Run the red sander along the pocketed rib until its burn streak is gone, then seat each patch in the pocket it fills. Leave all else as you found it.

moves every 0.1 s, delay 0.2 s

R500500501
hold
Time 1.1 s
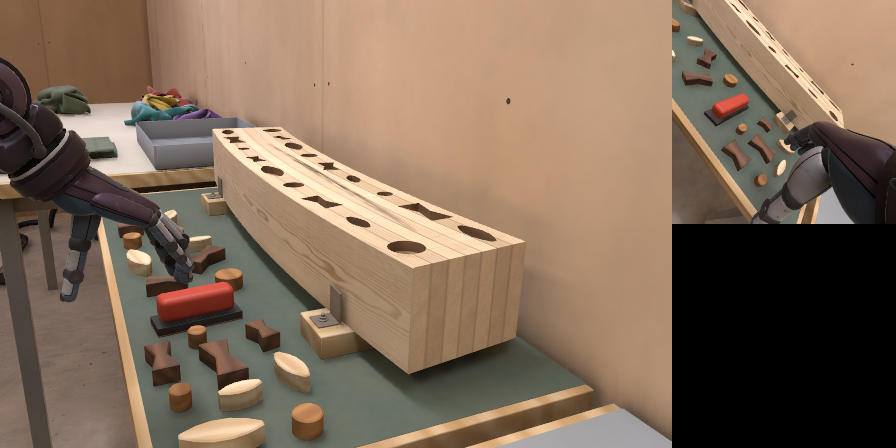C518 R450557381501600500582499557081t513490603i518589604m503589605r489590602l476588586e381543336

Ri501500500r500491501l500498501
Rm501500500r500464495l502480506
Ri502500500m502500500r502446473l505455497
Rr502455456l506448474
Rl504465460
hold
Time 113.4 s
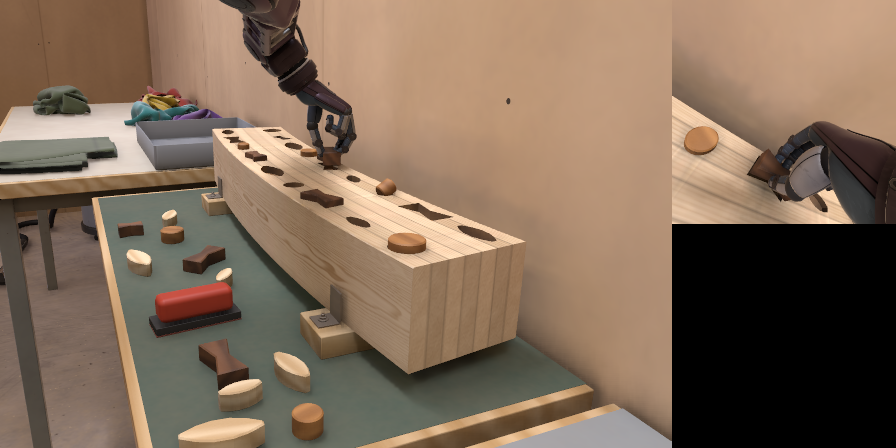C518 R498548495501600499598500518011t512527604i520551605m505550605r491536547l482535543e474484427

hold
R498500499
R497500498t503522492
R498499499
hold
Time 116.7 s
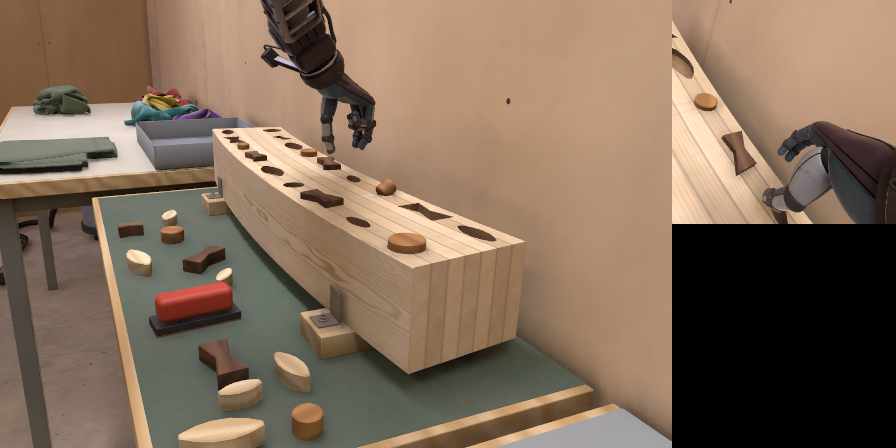C518 R505543482502600503574496567042t512512604i519567605m505567605r492534555l482533549e475474405

R506498485499480500500
R505499485499481500500
R505498485500480499500
R505498485500480499500
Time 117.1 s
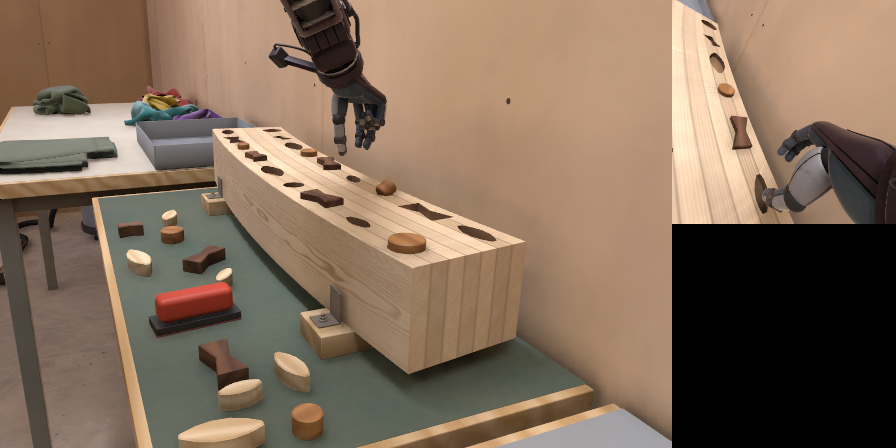C518 R508542476502600503552497585042t512512604i519567605m505567605r492534555l482533550e474470399

R506498485499480499500
R506498486499481499500
R505498487499480499500
R505498487500480499500
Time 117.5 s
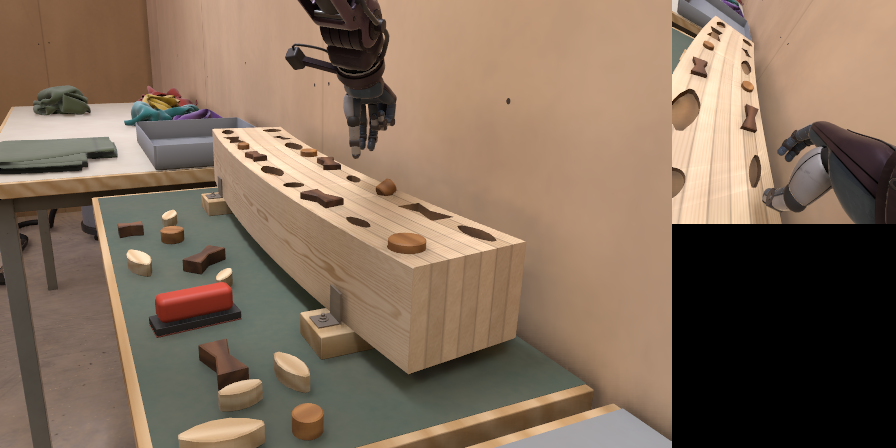C518 R511542470502600503526497596042t512512604i519567605m505567605r492534555l482533550e473468397

R505499487500480499500
R506500487500480499500
R506500487499480499500
R507500487499480499500
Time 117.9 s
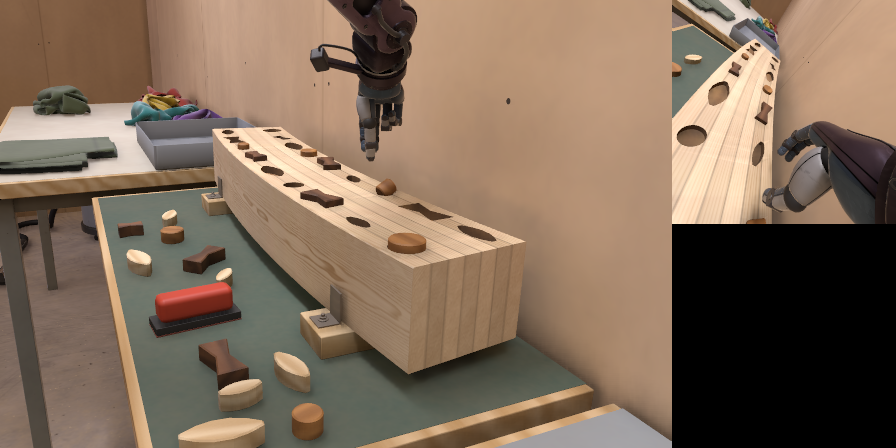C518 R514542464503600503498497600042t512512604i519567605m505567605r492534555l482533550e473471397

R507501486499480499500
R506502486499480499500
R505502487499483499500
R504503489499486499500
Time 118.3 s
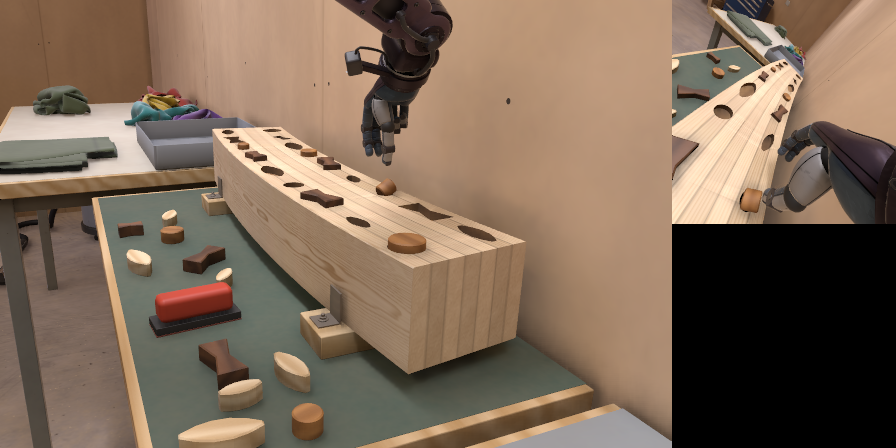C518 R517542459503600503469498595042t512512604i519567605m505567605r492534555l482533550e474474402

R503505492499490499500
R502507494499494499500
R500506496499497500500
R499503499499499500500
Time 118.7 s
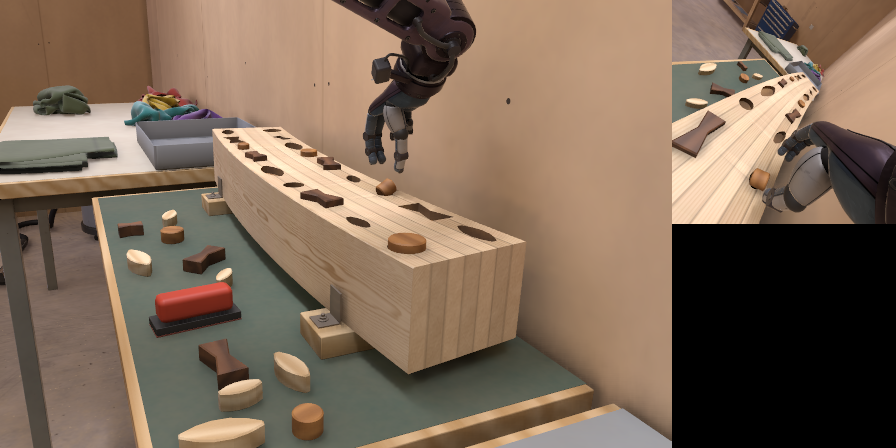C518 R519544455503600503455499589042t512512604i519567605m505567605r492534555l482533550e475476407

hold
hold
hold
Ri500501500m500499500
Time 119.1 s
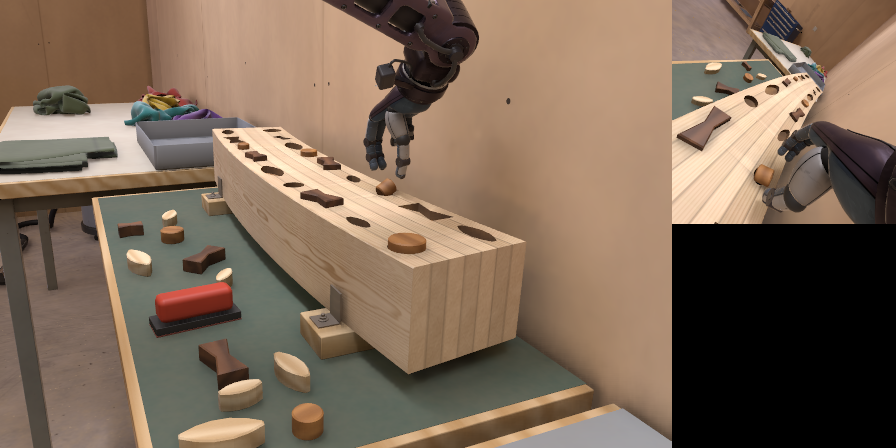C518 R519545455503600502454499589042t512512604i519567605m505567605r492534555l482533550e475477408

Rt500495501i499507501m500490496
Rt500487501i496515501m499476482
Rt500481500i495519499m500472466
Rt501483498i495515497m500481467
Rt501489498m501492477
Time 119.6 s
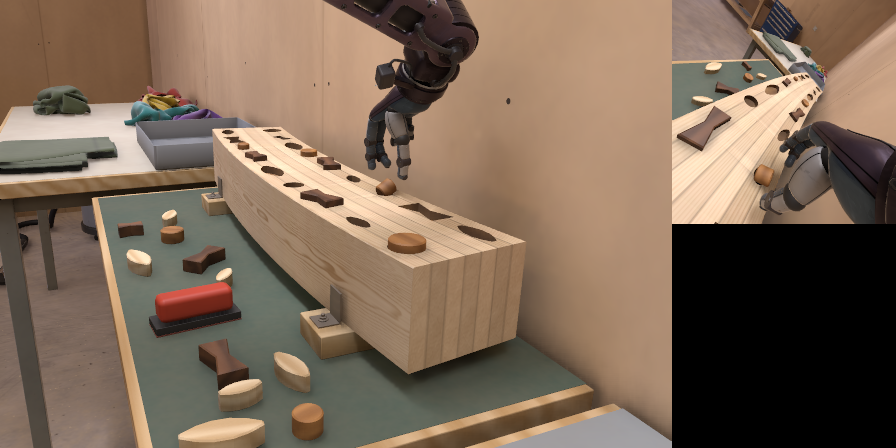C518 R519545455503600502454499589050t512500605i516581606m504544588r492534555l482533550e475477408

Ri498503499m501498488
hold
hold
R499509500t500511501i500488501
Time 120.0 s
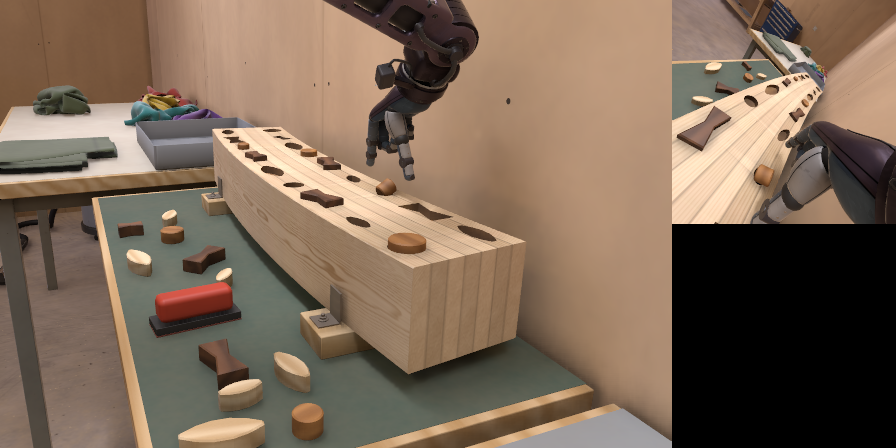C518 R519545455503600502454499589060t513490603i513588604m505536564r492534555l482533550e475477408

R499517500i500488501e500508512
R499516500t500515501i500488501
R499508501t500512500i500489500
R499503500t500512500i500488500
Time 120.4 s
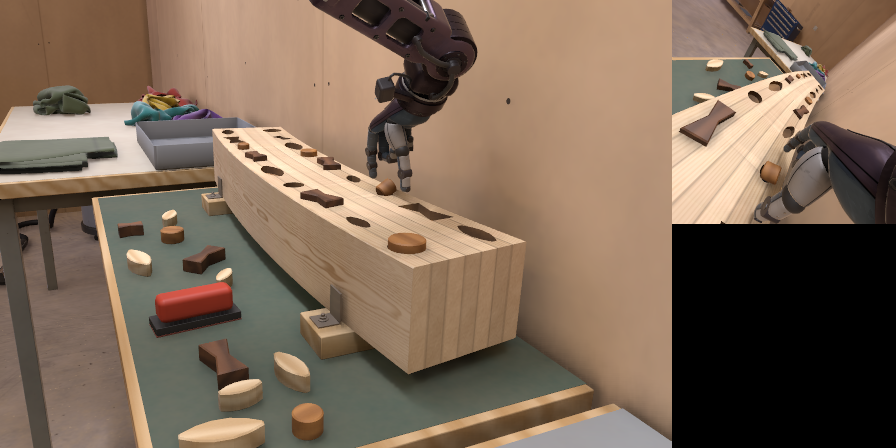C518 R519550455503600502454499589043t513501605i513576605m506536563r492534555l482533550e475479411

Rt500503500i500497500m500500499
Rt501514498i501487498m500500498r500500499l500500499
Rt500503500i500498500m500500499r500500501l500499500
Rt499503500
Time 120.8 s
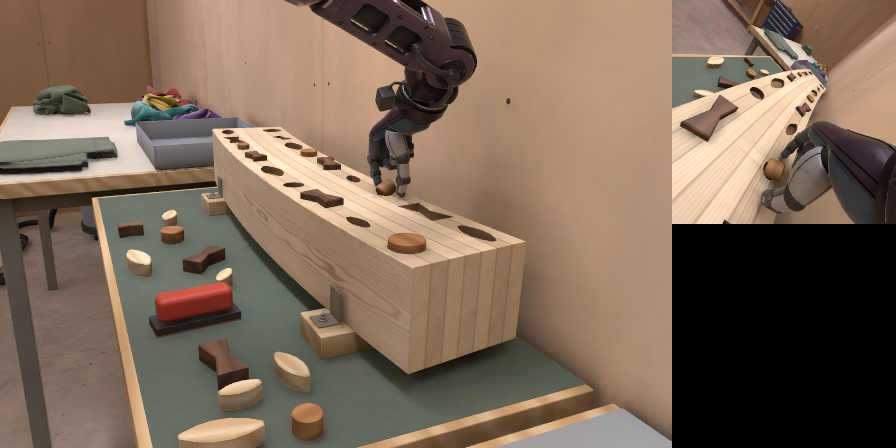C518 R519551455503600503454499589028t513511605i513567605m506536562r492534555l482533550e475480412

Rt499502501i499497501m500500501r500500501l500500501
Rt500510500i500490500
Rt500509500i500491500
Rt500506499i500494499m500500499r500500499l500500499
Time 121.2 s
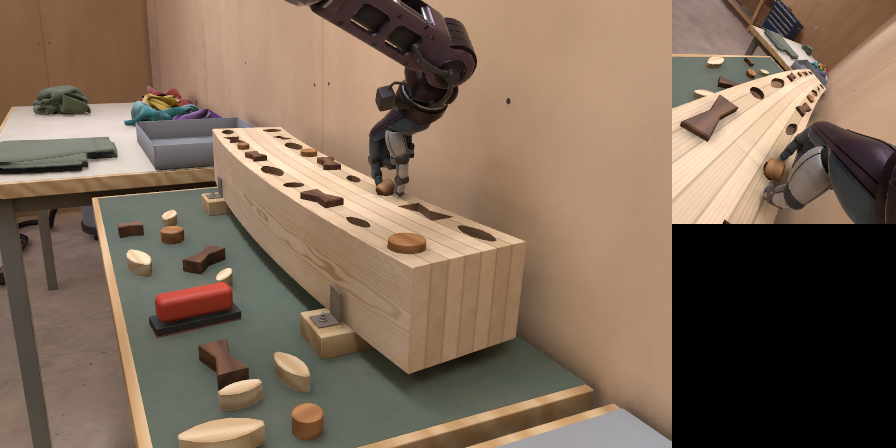C518 R519551455503600502454499589014t513520605i513557606m506536562r492534556l482533550e475480412

Rt500503500i500497500m499500500l501500500
Rt500502499i500495499
Rt500507498i501491498m500500499r500500498l500500499
Rt501511497i502487496m500500497l500500498
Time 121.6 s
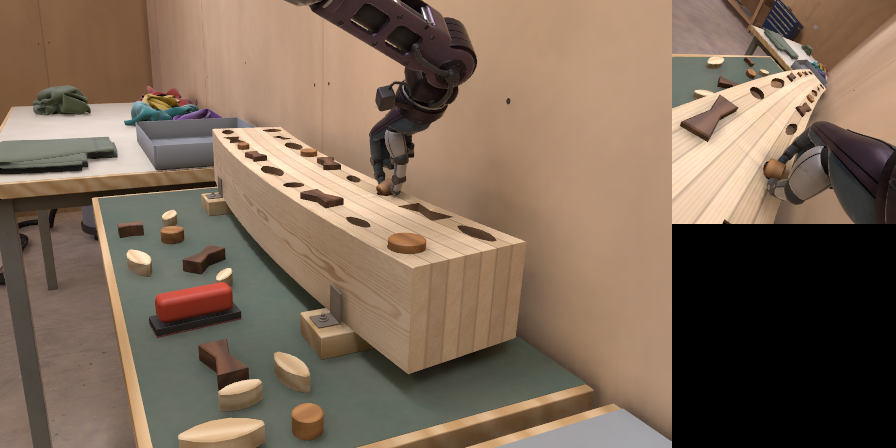C518 R520551455503600502454499589010t513523605i513555606m505536562r492534555l483533550e475480412

Ri502488496r500500497
Rt501512497i502488496m500500497l501500498
R498499500m500500497r500500498l501500498
R498496500r500500498
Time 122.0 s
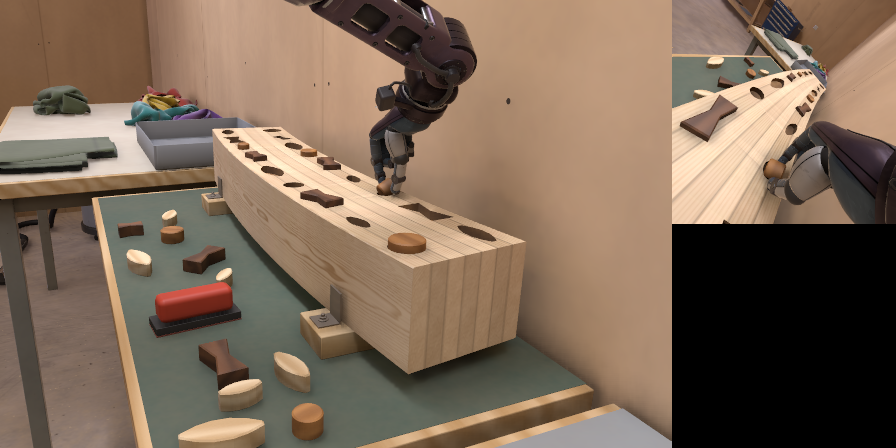C518 R519551455503600502454499589008t513524604i513553605m505536559r492534552l483533548e475480412

R499494500500500499500m500500497r500500498l500500498
R498494500503503494500
R497496499506506488500m500500497r500500498l500500498
R495497498507507485500
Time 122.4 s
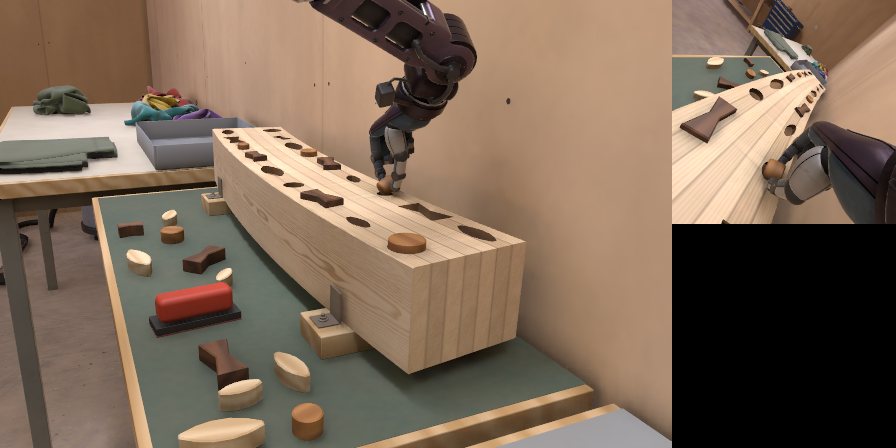C518 R520550455506600504456500590008t513523604i513553605m505536556r492534550l482533546e474478408

R495497499507507485500
R495497500506507485500m500501499r500501498l500501499
R495498500506508485500
R495498499506507484500
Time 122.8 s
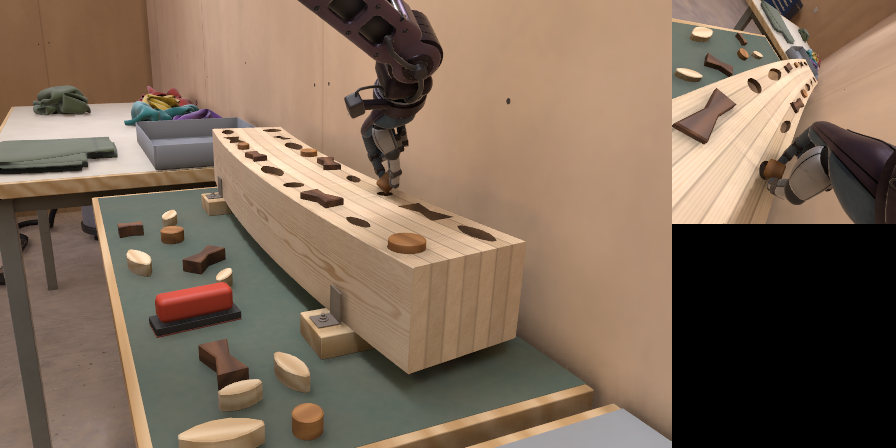C518 R519549454528595510465500594008t513524604i513553605m505536554r492534549l482533544e471474394

R495498499505507484500
R496499500505507484500
R496500501504508484500
R496500501504507484500r499501499l500501499
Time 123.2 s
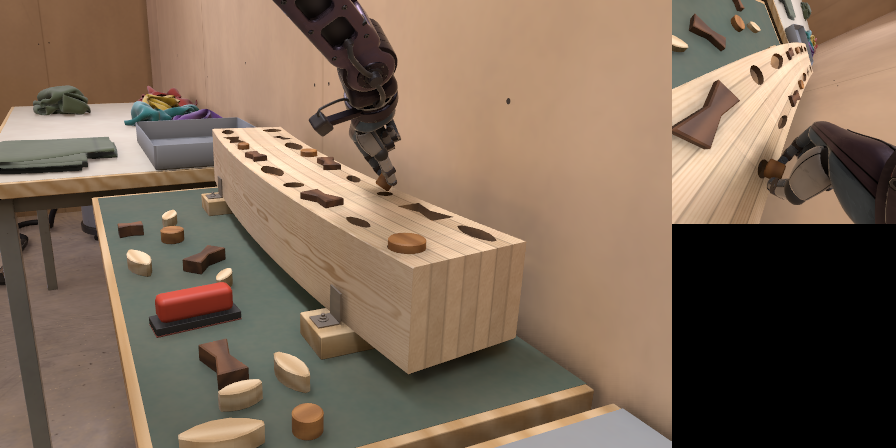C518 R518548453553584513477500597009t513524604i513553605m505537553r492534548l482534544e467471386

R496499502504507484500
R495501502503507484500
R496501502502508484500
R496502501502507484500
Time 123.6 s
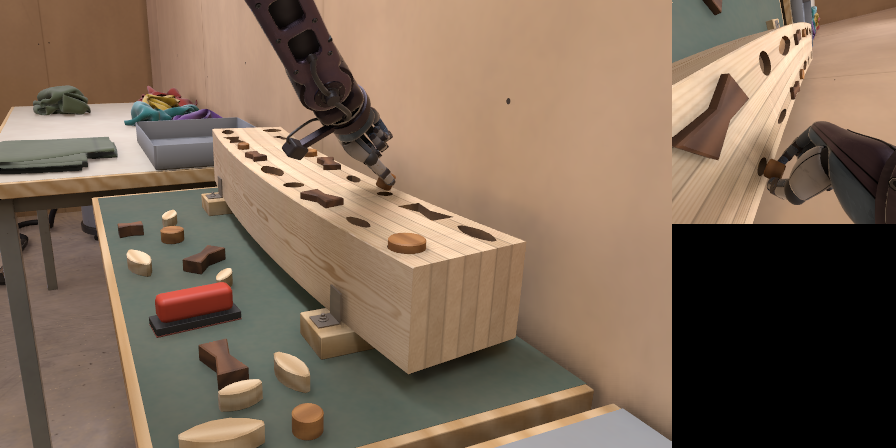C518 R517548453570571510486500599009t513524604i513553605m505537553r491535547l482535543e467469385

R497502501501507484500e504508510
R497503501501508483500
R498502502501507484500
R497503501500504490500
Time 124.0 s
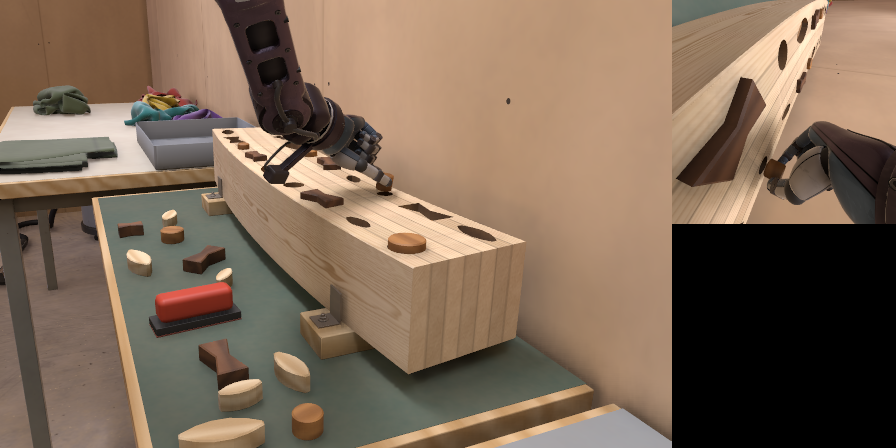C518 R516548453585553503496500600009t513523604i513553605m505537553r491535547l482535543e469472389

hold
hold
hold
hold
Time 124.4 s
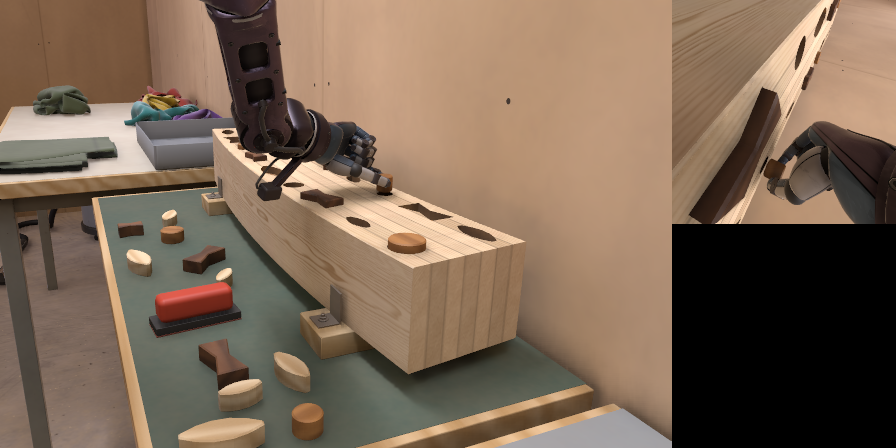C518 R516549453589545500500500600009t513523604i513553605m505537553r491535547l482535543e469475391

hold
R500499501
hold
R500499501
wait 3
R499501501
